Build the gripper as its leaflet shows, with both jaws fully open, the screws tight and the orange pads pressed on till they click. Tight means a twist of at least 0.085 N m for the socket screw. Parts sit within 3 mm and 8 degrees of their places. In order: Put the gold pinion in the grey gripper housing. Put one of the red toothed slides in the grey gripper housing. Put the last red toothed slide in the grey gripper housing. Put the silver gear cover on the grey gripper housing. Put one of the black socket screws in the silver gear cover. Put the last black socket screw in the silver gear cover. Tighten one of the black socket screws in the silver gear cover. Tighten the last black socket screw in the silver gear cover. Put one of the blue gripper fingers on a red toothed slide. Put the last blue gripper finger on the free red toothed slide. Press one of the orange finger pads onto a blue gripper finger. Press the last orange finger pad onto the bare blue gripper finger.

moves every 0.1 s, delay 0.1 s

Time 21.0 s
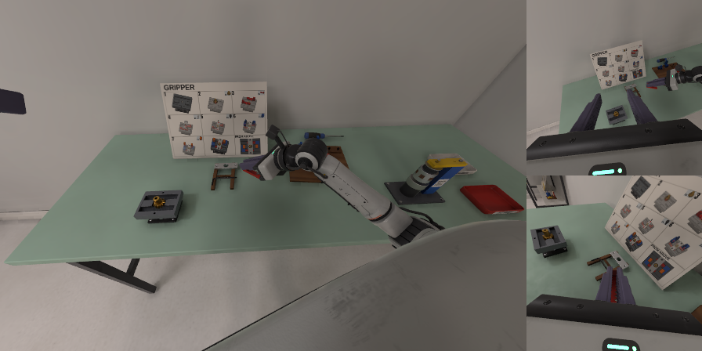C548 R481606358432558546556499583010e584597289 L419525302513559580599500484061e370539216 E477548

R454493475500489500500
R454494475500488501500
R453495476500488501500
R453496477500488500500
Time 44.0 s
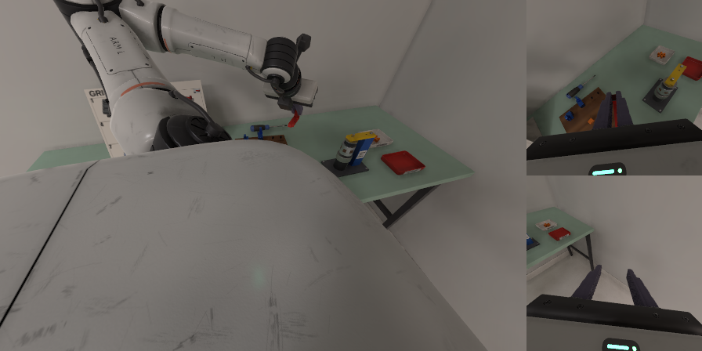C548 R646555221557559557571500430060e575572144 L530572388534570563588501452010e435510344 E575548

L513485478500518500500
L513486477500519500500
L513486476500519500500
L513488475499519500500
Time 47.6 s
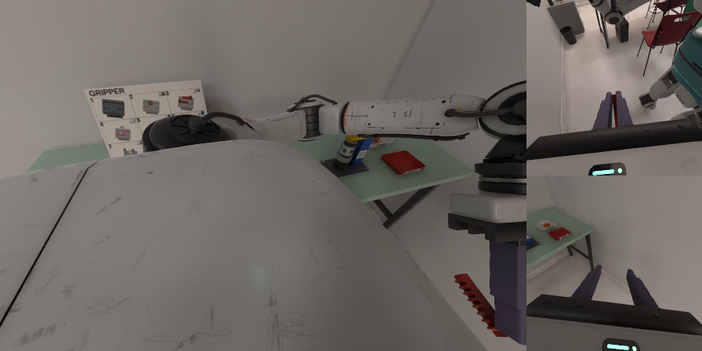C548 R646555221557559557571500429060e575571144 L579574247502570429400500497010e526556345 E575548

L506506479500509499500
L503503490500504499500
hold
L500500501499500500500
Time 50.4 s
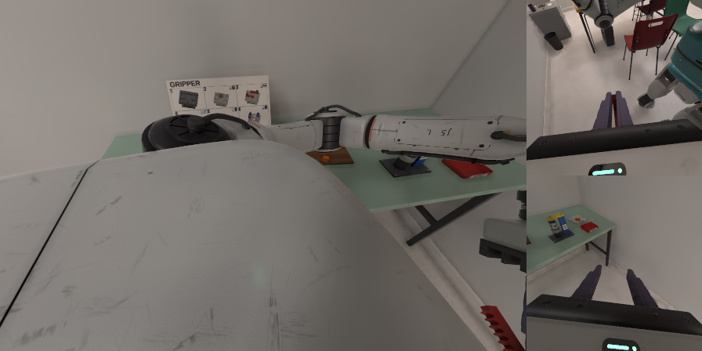C548 R646555221557559557571500430060e574571143 L582576240494570429400500509010e537558335 E575548

L500500501 B500500545
B500500550
B500500555
B500500559
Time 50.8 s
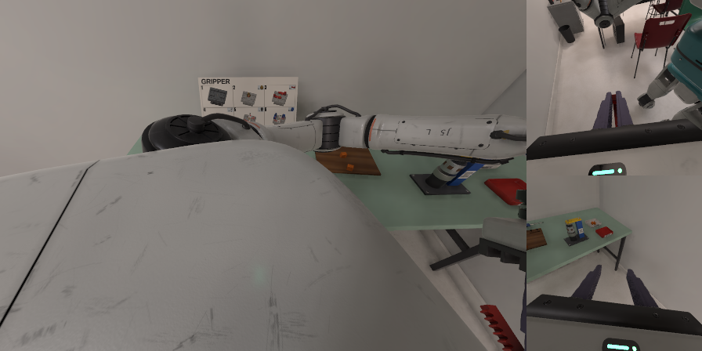C548 R646555221557559557571500430060e574571143 L582576240494570429400500509010e538558335 E575548

R500500501 B500500562
B500500566
B500500570
B500500573
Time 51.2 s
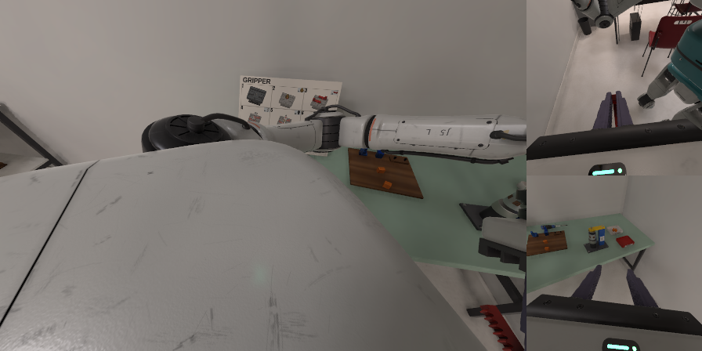C548 R646555221557559557571500430060e573571142 L582576240494570429400500509010e538558335 E575548

B500500575
B500500578
L500500501 B500500580
B500500581
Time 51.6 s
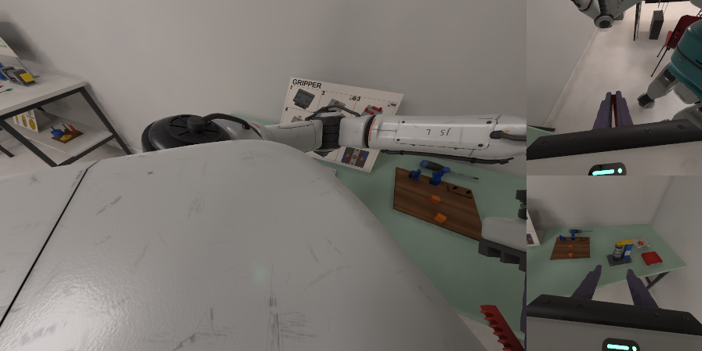C548 R646555221557559557571500430060e573571142 L582576240494570429400500508010e539558334 E575548

B500500582
B500500583
B500500584
B500500584
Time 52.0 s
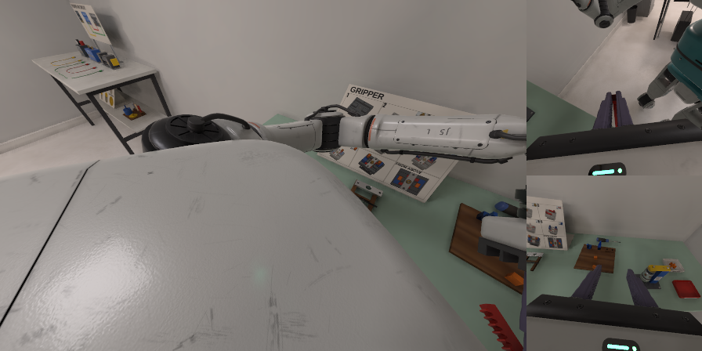C548 R646555221557559557571500430060e573571142 L582576240494570428400500508010e539558334 E575548

L499500500501500500500 B500500584
B500500583
B500500582
B500500580
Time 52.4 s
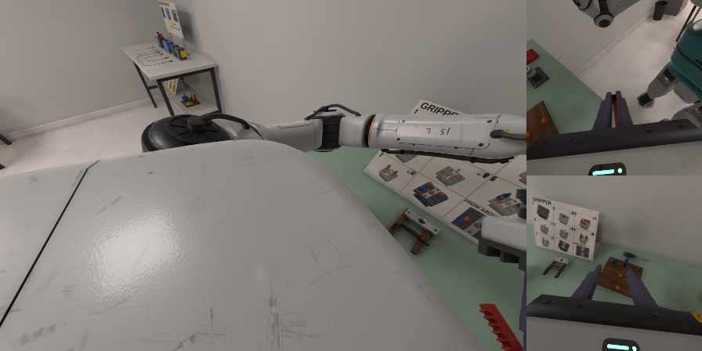C548 R646555221557559557571500430060e573571142 L581576240494570429400500508010e539558334 E575548

B500500578
L500500499 B500500576
B500500574
B500500571
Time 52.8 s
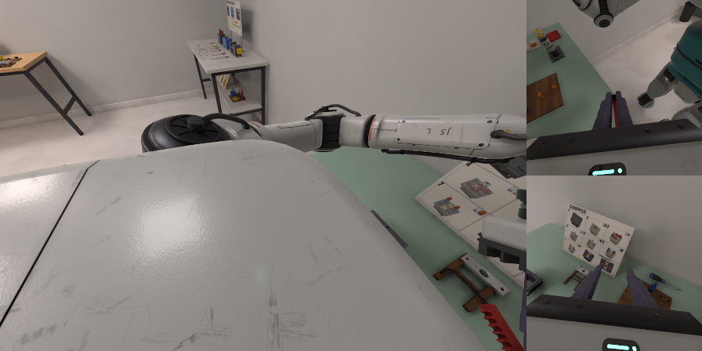C548 R646555221557559557571500430060e573571142 L582576240494570429400500508010e538558335 E575548

B500500568
B500500564
B500500560
B500500556
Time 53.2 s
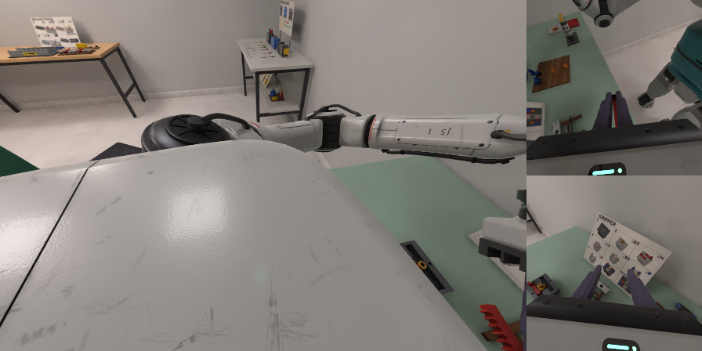C548 R646555221557559557571500430060e574571142 L582576240494570429400500508010e538558335 E575548

B500500552
B500500547
B500500542
R500500499 B500500537
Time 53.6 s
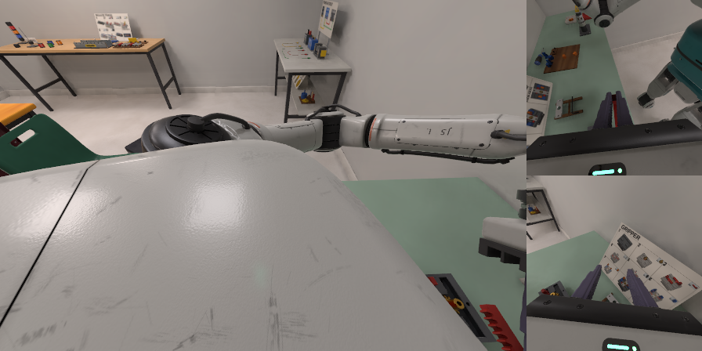C548 R646555221557559557571500430060e574571143 L582576240494570429400500508010e537558335 E575548

L500500499 B500500531
B500500526
R500499499 B500500521
B500500515
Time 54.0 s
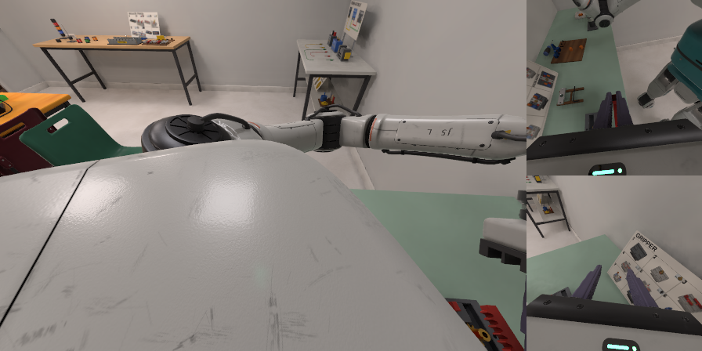C548 R646555221557559557571500430060e575571144 L582576240494570429400500508010e536558335 E575548

R500500499 B500500510
L501500499
hold
L500500500
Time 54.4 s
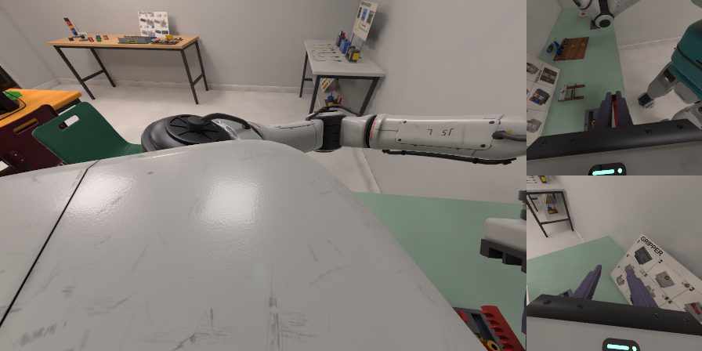C548 R646555221557559557571500430060e575571144 L582576240494570429400500509010e536558336 E575548

hold
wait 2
E499500
E487500
E464500
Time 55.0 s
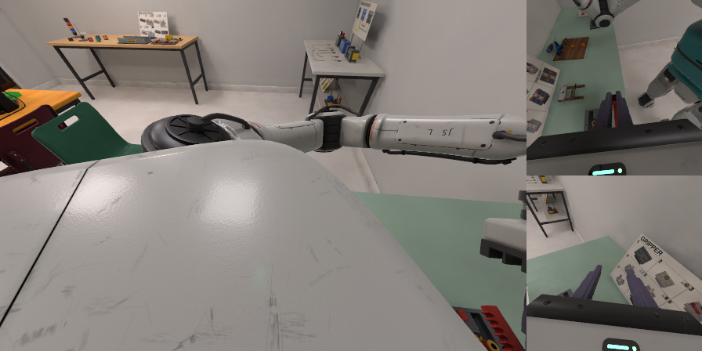C548 R646555221557559557571500430060e575571144 L582576240494570429400500508010e535558336 E575548

E433500
E402500
E375500
E357500
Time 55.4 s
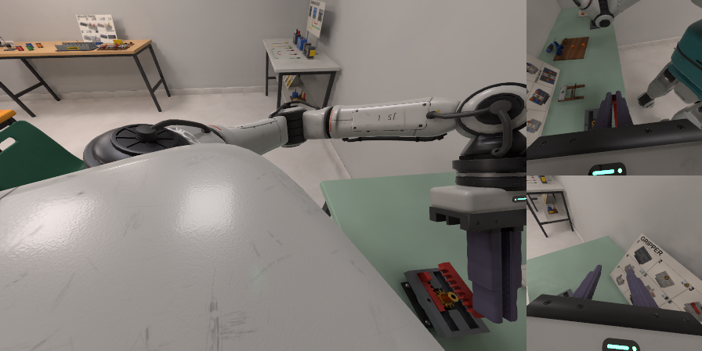C548 R644555256541559569586500449060e594571165 L577576259511570430401500484010e509558341 E561548

E347500
E347500
E357500
E375500
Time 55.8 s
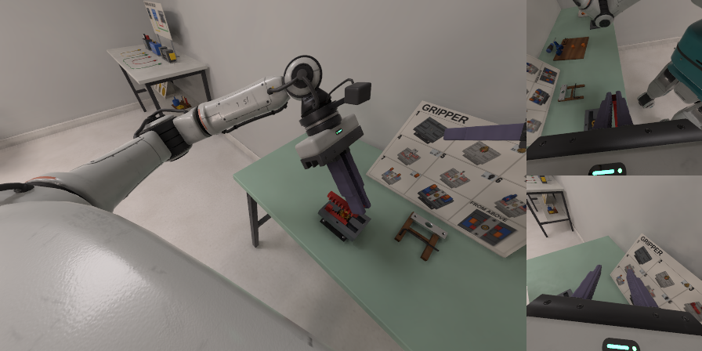C548 R599555338491559580599500511060e614571235 L544576300552570451431500428010e440558324 E524548

E402500
E435500
hold
hold
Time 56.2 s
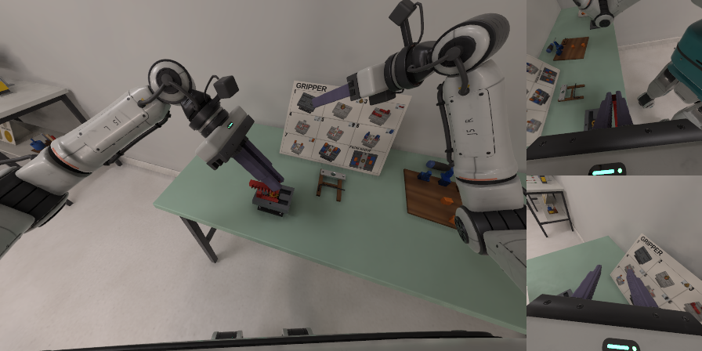C548 R538555371455559567583500555060e599571286 L507576312568570480472500404010e403558286 E496548

hold
hold
hold
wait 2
L504511510
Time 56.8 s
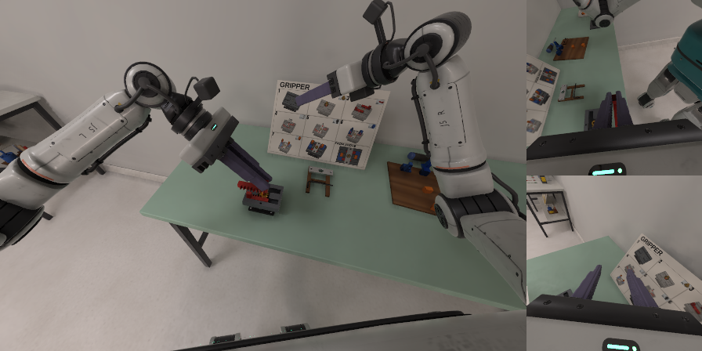C548 R531555373452559565581500559060e596571291 L503576312569570483476500403010e401558281 E493548

L508522520
L512531528
L513535533500500500500
L514537534
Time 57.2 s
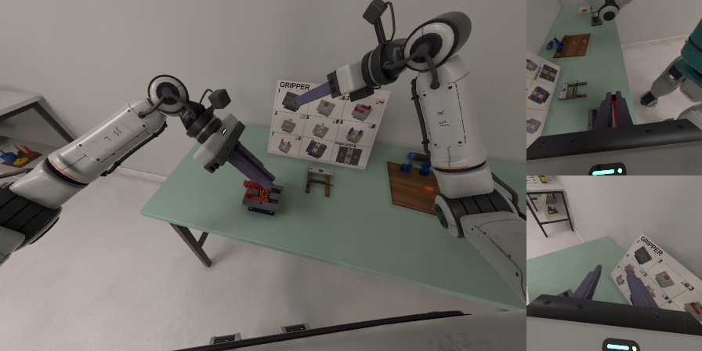C548 R531555373452559565581500559060e596571291 L506585320569570483476500403010e406560283 E493548

L514538534501500500500
L513537532
L511534528
L507527519
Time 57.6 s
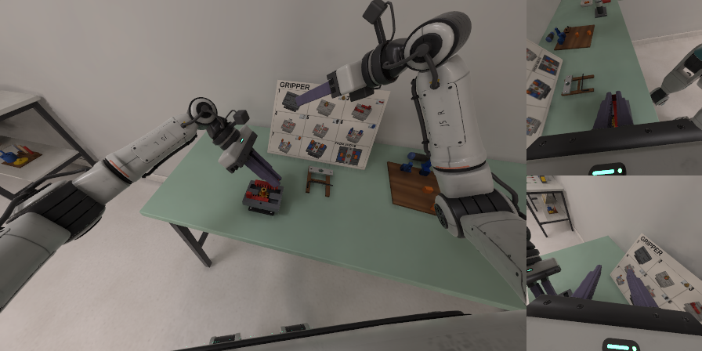C548 R531555373452559565581500559060e596571291 L512601334569570481475499403010e420564288 E493548

L504520509
L501512504
hold
hold
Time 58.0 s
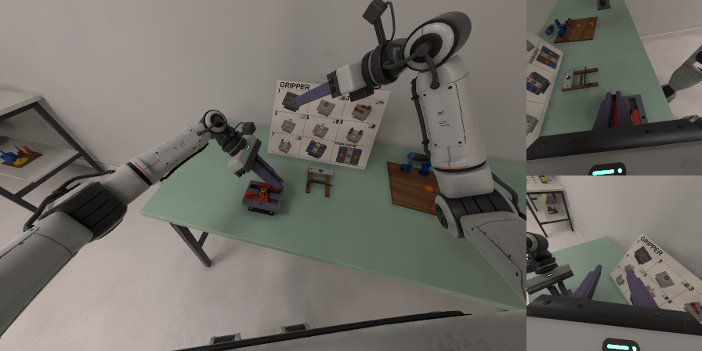C548 R531555373452559565581500559060e596571291 L514610339569570482475500403010e426566288 E493548

hold
hold
L500500500
L500502500
L501504500499500499500
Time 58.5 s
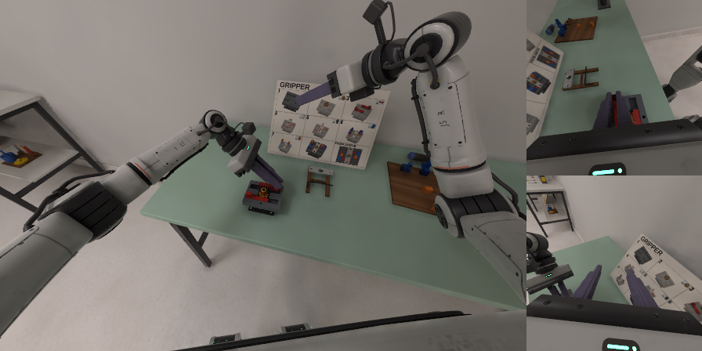C548 R531555373452559565581500559060e596571291 L514610339569570483475500403010e426566289 E493548

L501504500
L500503501
L500503500
L500503500
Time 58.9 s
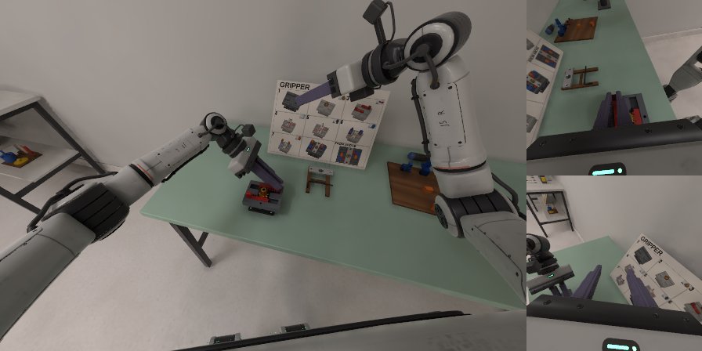C548 R531555373452559565581500559060e596571291 L514612340570569482475500403010e427566288 E493548

L500503500
L500504500
L500505500
L500505500
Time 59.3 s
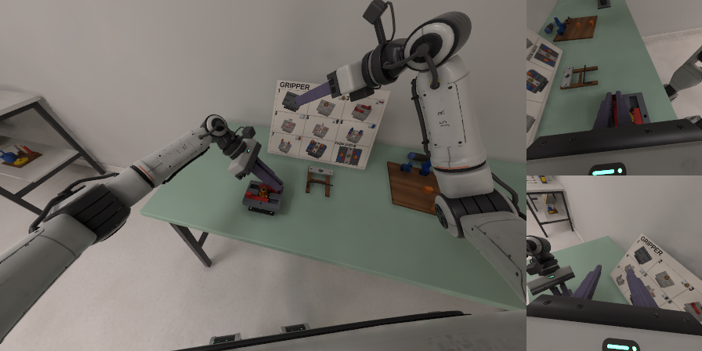C548 R531555373452559565581500559060e596571291 L514614340570569482475500403010e427567288 E493548

L500505500
L500505500
hold
hold
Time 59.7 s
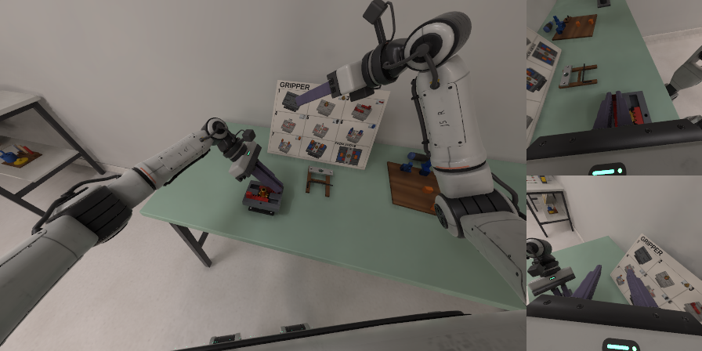C548 R531555373452559565581500559060e596571291 L514616340570569482475500403010e428568288 E493548

hold
hold
L500500500500500500515
L500500500500500500509
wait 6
R507513500499495499500 L499485500500499500500
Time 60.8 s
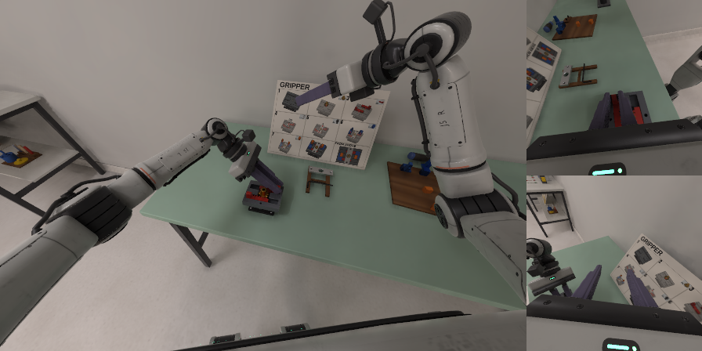C548 R531555373452559565581500559060e596571291 L514616340570569482475500403019e427568288 E493548

R514527501499489498503 L496471499500498500500
R519538501499485498500 L486465497501492500500
R522544500498483498497 L476465494501486499500
R523546500498482497500e509508487 L469466492500483497500
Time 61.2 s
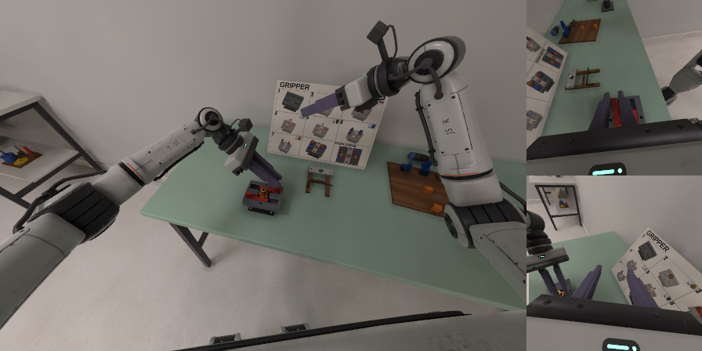C548 R536566373445561557571499570063e600574286 L511605339571569487481501402019e420565287 E493548

R524546500498482497493e504505493 L468467492500482497500
R524548500498482496500e501502497 L468469492500481498500
R523547500498483496500e499499502 L468468491500481498500
R520545500498485497500e496498505 L467468491500482497500
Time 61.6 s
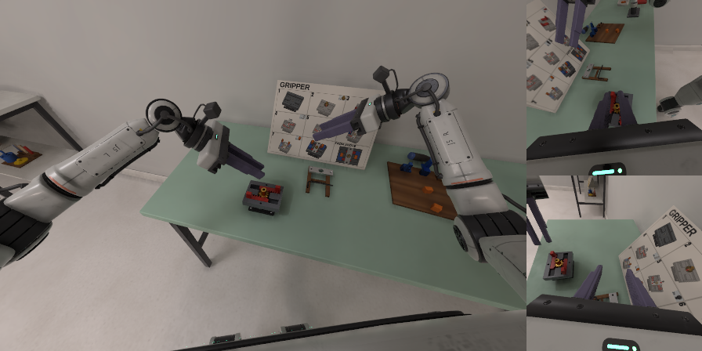C548 R547586373434565538549499587056e603577282 L498591336573567509510502401019e398563277 E493548

R518541500499487497500 L467468492501482497500
R514536500500490497503 L467469492501482498500
R510532500500493498500 L466469492500482498500
R507530500499495499500 L466468492500482498500
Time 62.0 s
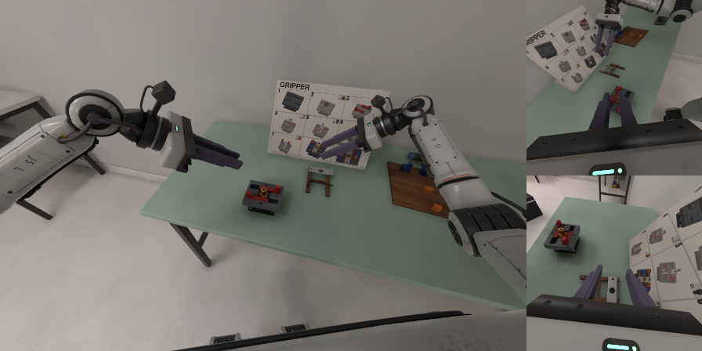C548 R555605373430568522530500595056e601576284 L483576332570564531538503408019e382558264 E493548

R505530500499497499500 L466468492500481498500
R503526500500499499503 L465469492501481498500
R501521500500500499495 L465469491501482498500
R500512500 L465468491500482498500
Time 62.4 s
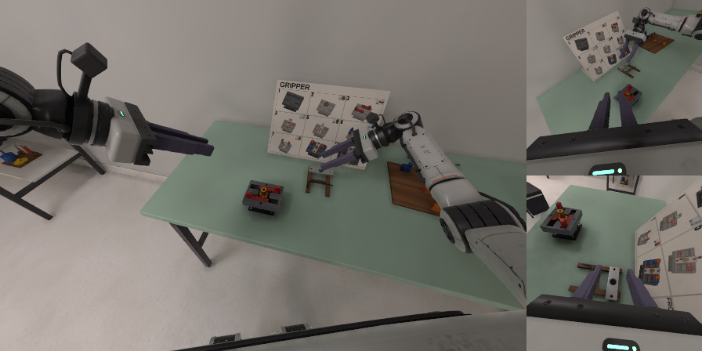C548 R557617373430569518525500597059e599576286 L467562328560562551563502423019e372550252 E493548

L465469492500482498500
L467471492501483498500
L470474492501484498500
L475478494500486499500
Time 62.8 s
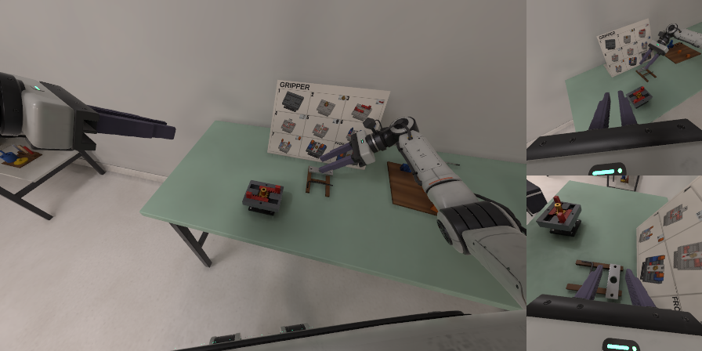C548 R557620373430569518525500597054e598577286 L452548325546559566582501443019e366542240 E493548

L480482495500490499500
L489490497500494500500
L497498499500498500500
L500500501
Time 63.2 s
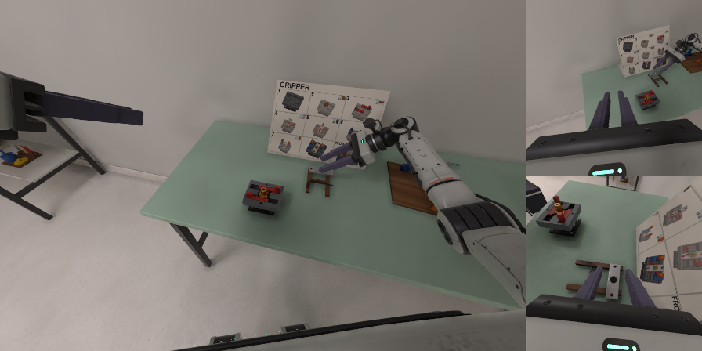C548 R557620373430569518525500597054e598577286 L443541322535558573590500457019e365539236 E493548

hold
R500501500500500500492
R500508501
R500516501501500500486
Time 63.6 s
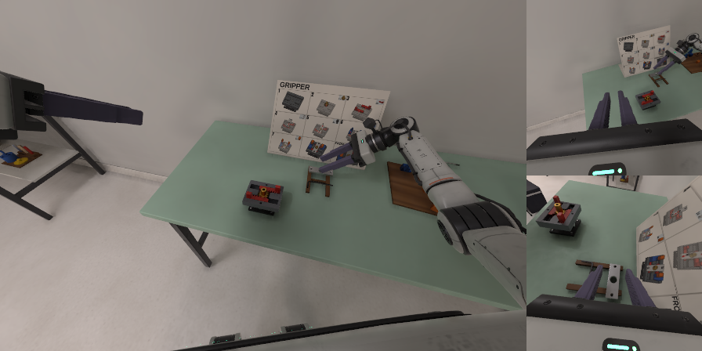C548 R557620373430569518525500597054e598577286 L443541322535558573590500457019e365539236 E493548

R500517501
R500514501500500499500
R500508501
hold
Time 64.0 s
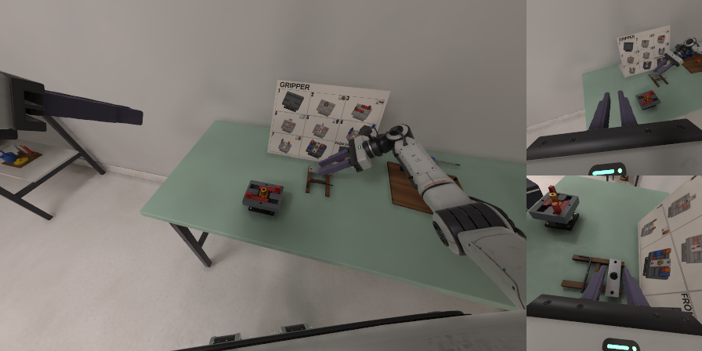C548 R557627373430569518525500597040e596578286 L443541322535558573590500457019e365539236 E493548

R500500500
R500500500500500500460
hold
hold
hold
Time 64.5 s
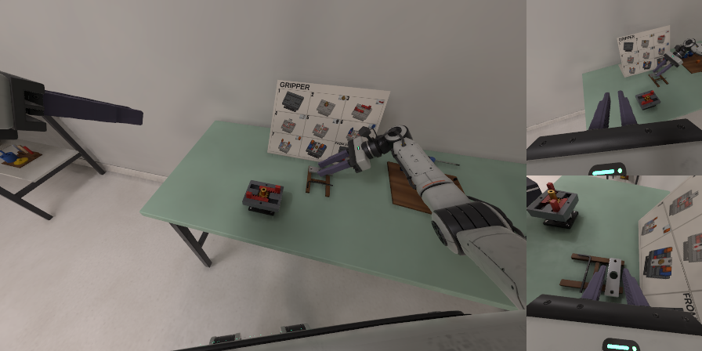C548 R557628373431570518525500597040e596578286 L443541322535558573590500457019e365539236 E493548

hold
hold
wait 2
R498486501500502500500
R496473503500504500500
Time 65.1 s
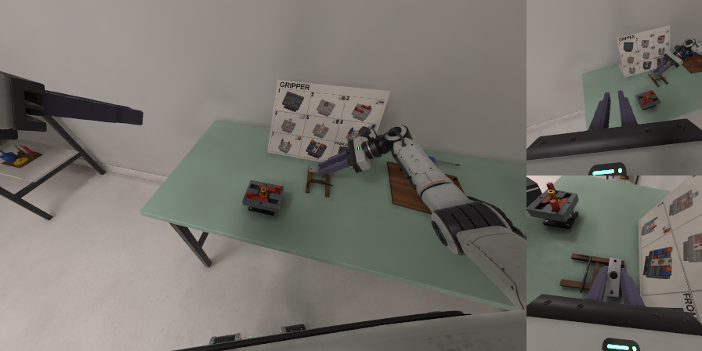C548 R557627373431570518525500597029e596578286 L443541322535558573590500457019e365539236 E493548

R491471506500509500500e505505493
R486475509500515501500
R482481511500517501500
R482484510500518501500
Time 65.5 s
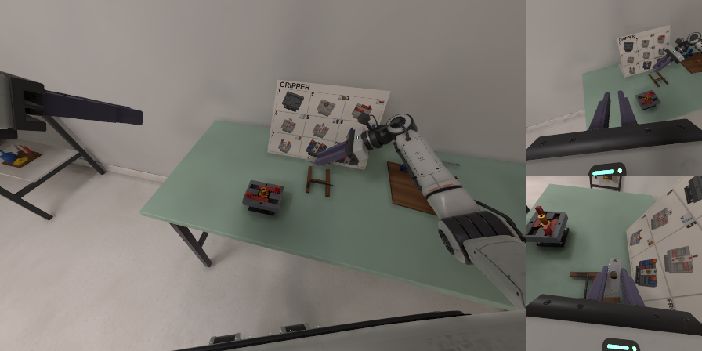C548 R552615376435570530542500591029e599580283 L443541322535558573590500457019e365539236 E493548

R481487508500518500500
R482488506500518500500
R481490503500518501500
R480491500500518501500e492512493
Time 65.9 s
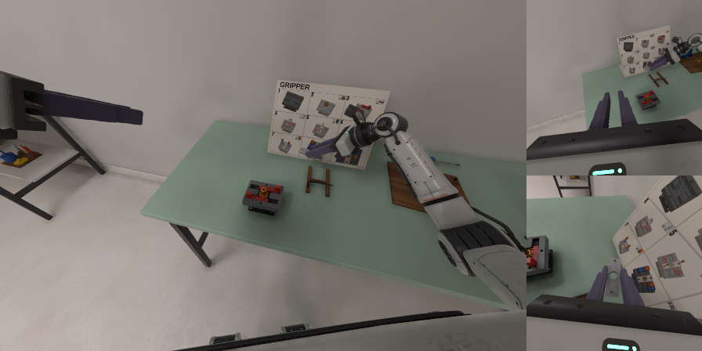C548 R544610380446570547565499576029e599584279 L443541322535558573590500457019e365539236 E493548

R479492496500518501500
R479492493500518500500
R479494489500518500500
R478495486500518500500
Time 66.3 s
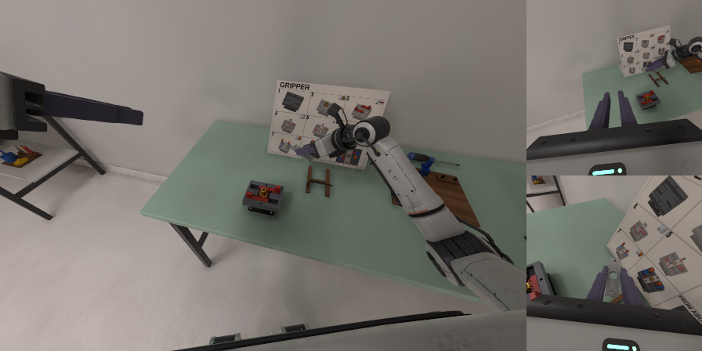C548 R535606378461570560583499555029e595589277 L443541322535558573590500457019e365539236 E493548

R477496483500518500500
R477497480500518500500
R478497478500517500500e482504505
R478497477500516501500e504481521
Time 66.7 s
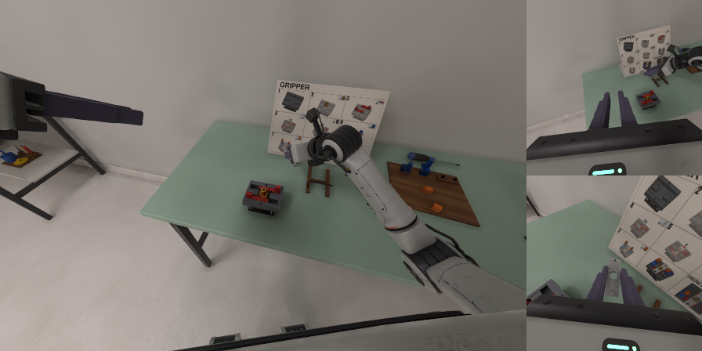C548 R525605369478569569595499531029e586595276 L443541322535558573590500457019e365539236 E493548

R477498475499516501500e515461535
R479502472499516500500e505455539
R478503468499516500500e487461536
R476503464498517501500e468472531
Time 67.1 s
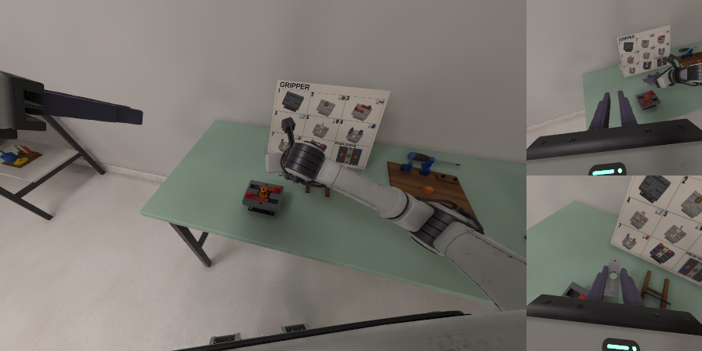C548 R514604358496569573600499506029e587582288 L443540322535558573590500457019e365539236 E493548

R475503462498518501500e455480525
R475503464499517500500e450484519
R480505471500513500500e458487513
R488510483499508500500e475490507
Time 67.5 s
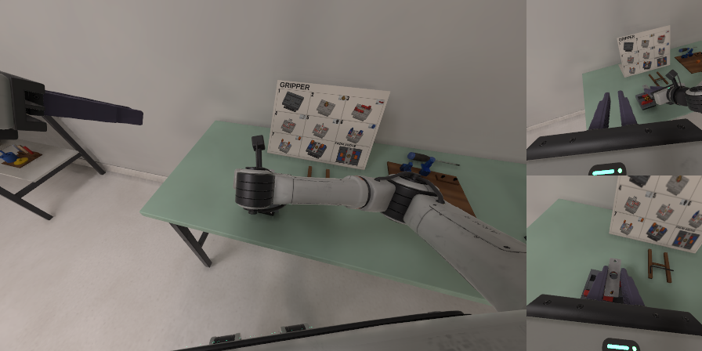C548 R504606342514569571598500481029e570572299 L443541322535558573590500457019e365539236 E493548

R495511492499504500500e489494503
hold
hold
hold
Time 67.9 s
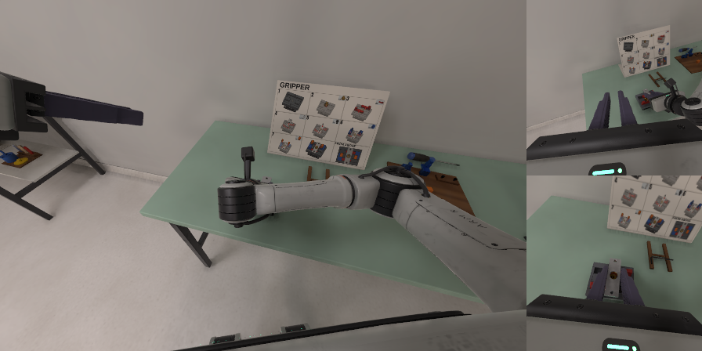C548 R501609338518569570597500475029e563570301 L443541322535558573590500457019e365539236 E493548

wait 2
R500501500
R499503501e500497502
R499505501e500494503
R499505500e500494503
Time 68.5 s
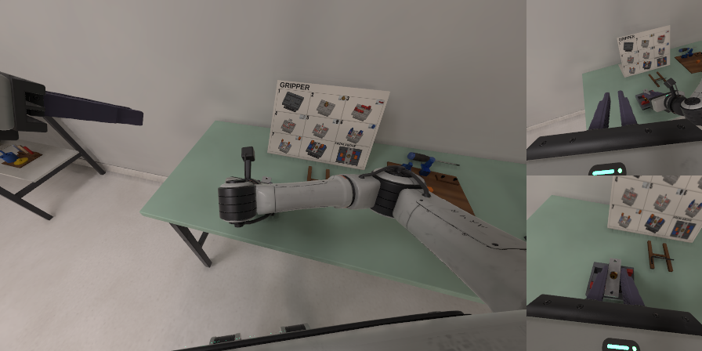C548 R501610339518569570597500475029e563569302 L443541322535558573590500457019e365539236 E493548

R500505499e501495502
R500504500500500501500e501495502
R500504500e501493503
R500505500e500495502
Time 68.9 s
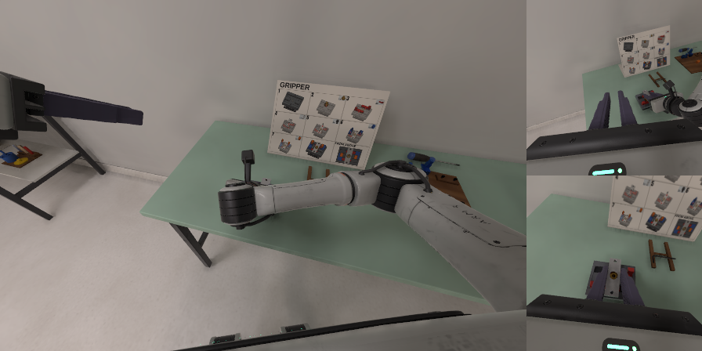C548 R501612339518569570597500475029e564567303 L443541322535558573590500457019e365539236 E493548

R500505500e499495502
R500505500e499495502
R500505500e499495502
R500504500e499494502
